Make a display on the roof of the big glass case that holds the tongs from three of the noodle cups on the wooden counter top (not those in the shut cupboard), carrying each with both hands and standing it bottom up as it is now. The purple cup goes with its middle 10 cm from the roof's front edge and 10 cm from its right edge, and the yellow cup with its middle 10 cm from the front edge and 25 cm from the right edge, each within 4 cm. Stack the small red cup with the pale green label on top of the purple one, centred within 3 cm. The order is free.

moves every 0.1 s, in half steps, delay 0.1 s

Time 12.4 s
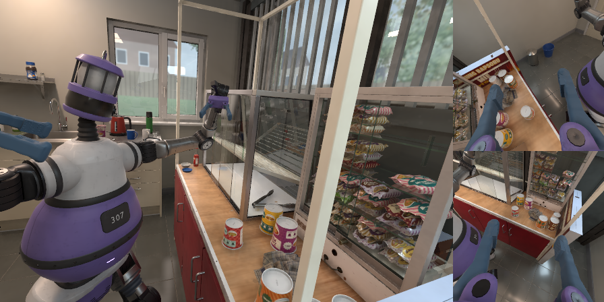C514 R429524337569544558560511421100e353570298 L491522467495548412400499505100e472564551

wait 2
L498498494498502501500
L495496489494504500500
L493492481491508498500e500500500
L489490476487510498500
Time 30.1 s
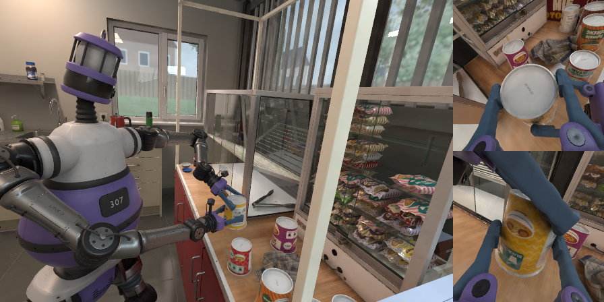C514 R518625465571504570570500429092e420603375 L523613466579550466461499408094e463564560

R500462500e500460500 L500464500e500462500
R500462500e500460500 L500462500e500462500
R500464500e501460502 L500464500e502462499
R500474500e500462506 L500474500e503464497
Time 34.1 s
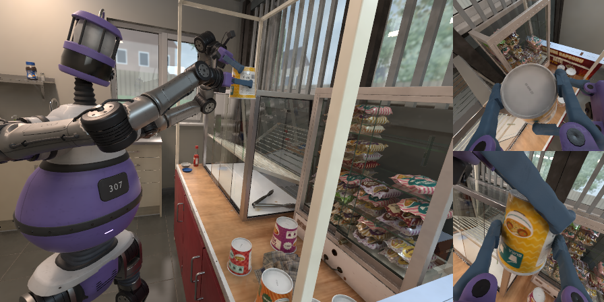C514 R514486474569504572572500431091e433520377 L518474475580550467462500407091e472510541

R507458531e482452545 L508456529
R506478529500498500500e478448533 L512472526
R507488519502500499500e476448519 L512484520
R506494507e484468509 L507492510
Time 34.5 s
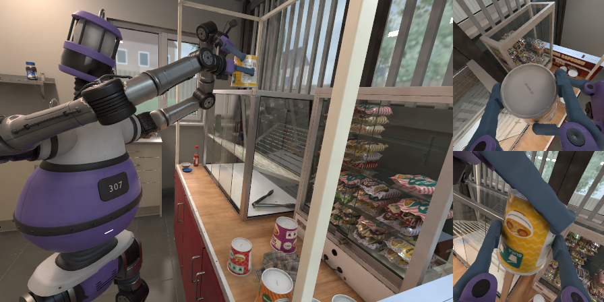C514 R515476480568504573573500432091e429508386 L520464481580550468463500407091e471505539

L503498503
L502500499500498500500
hold
R499502498500500500509 L502500501
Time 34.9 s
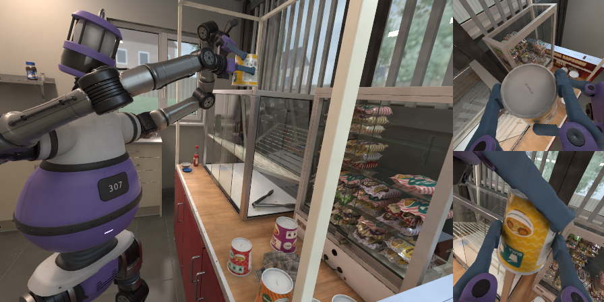C514 R516475481568503573573500431091e427504387 L521463482581550469464500407091e471505540

L512502513
R498500499 L526502524
R498500499 L529504529
R497500497 L528504532
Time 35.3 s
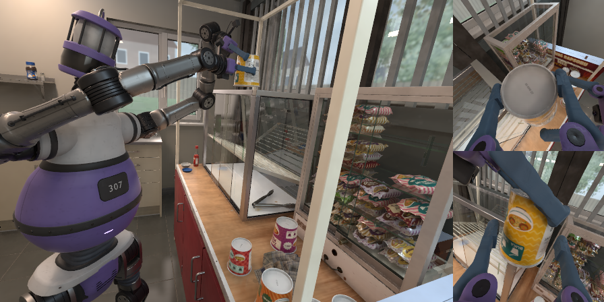C514 R516475481568503573573500431100e427504386 L524464485581550469464500407091e471506540

R490500488 L522506527
R481500478 L517508522
R475502470 L515506525500494500500
R469504465 L520502532500486500500
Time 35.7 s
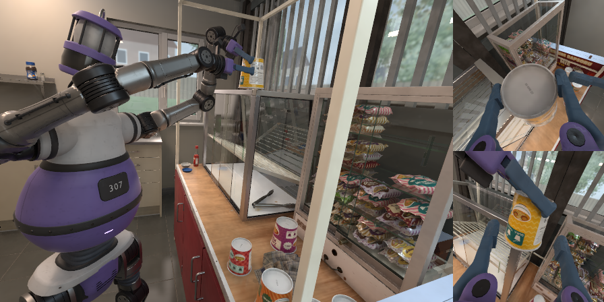C514 R513475478569503573573500431100e426502381 L529465491581550469464500407091e470509543

R463512459 L524500541500480500500
R462520453 L526500549500478500500
R466526454 L526502553500476500500e490496509
R474530460 L525502559500474500500
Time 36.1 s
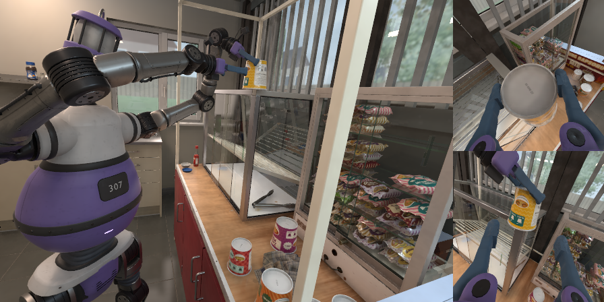C514 R506478469569503573573500431100e422497367 L534465500584550479477499403091e470509544

R480532468 L524502564502474499500
R487528475 L525504566502474501500
R493522481 L521504567502472501500
R497516488e496504485 L517504566502472499500
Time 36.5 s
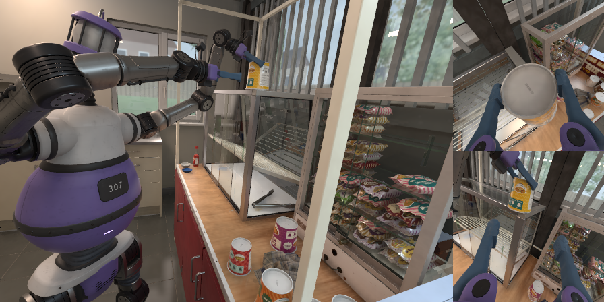C514 R501484461569503573573500431100e420499355 L539465513586550496496499400091e468508545

R497510497 L515504566504472499500
L513504569504474499500
L512504570502474501500
L511504568502472501500
